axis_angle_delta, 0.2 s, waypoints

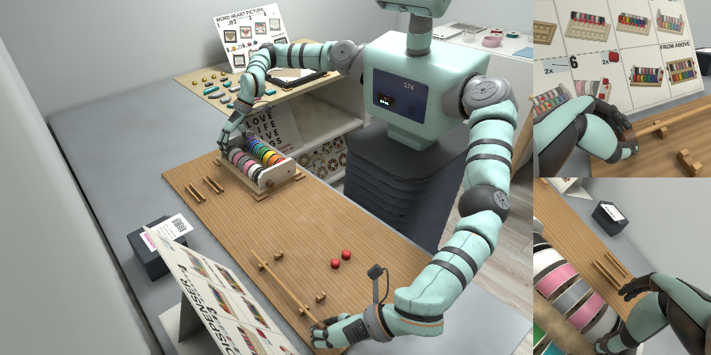R 527 -300 92, 0 0 -100, 100 0 0, 66, tips 13 0 105, 20 78 106, 6 78 105. L 715 304 32, -1 -64 -77, -100 1 0, 16, tips 13 -24 104, 20 -53 105, 5 -53 105. Base. Camera 985 545 704, -44 -65 -62, -80 60 -6

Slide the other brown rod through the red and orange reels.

right position: 0.0 0.0 0.0; gripper: 6.6; thumb: 0.0 0.0 0.0; index: 0.0 0.0 0.0; middle: 0.0 0.0 0.0
left position: 0.0 0.0 0.0; gripper: 0.1; thumb: 0.1 -1.5 -0.4; index: -0.1 0.8 -0.2; middle: 0.0 0.8 -0.3
base: 0.0 0.0 0.0
